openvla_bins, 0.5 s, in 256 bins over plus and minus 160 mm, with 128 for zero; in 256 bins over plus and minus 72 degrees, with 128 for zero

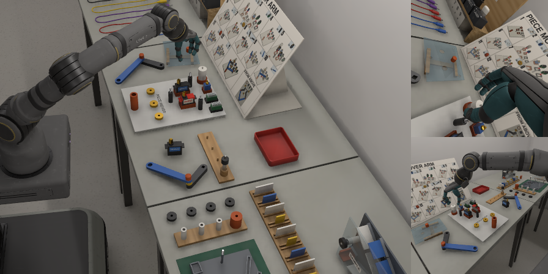R -60 -253 1701, -3 71 71, 65 -52 55, 37, tips 13 14 104, 18 64 105, 3 64 105. Camera 1134, 4 -71 -71

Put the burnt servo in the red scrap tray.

131 150 106 129 105 104 118 128 128 128 128 128 128 128 128 128
